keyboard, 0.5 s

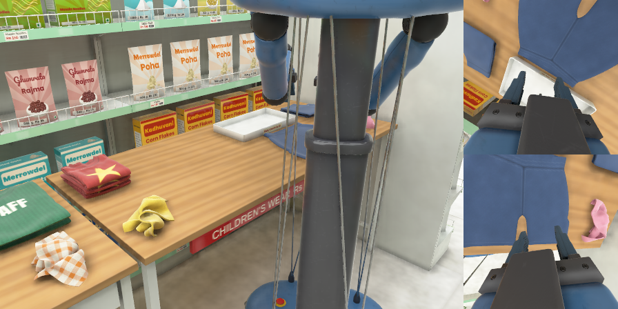R 404 473 1682, 4 96 27, 45 -26 85, 56. L 266 471 1777, 19 96 18, -46 25 -85, 60. Base. Camera 1454, -1 40 92, 100 1 0

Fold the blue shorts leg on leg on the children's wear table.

R> a26 f29 s58 k4 e5 j1 x4 L> a25 f29 s17 k2 e4 j3 x8
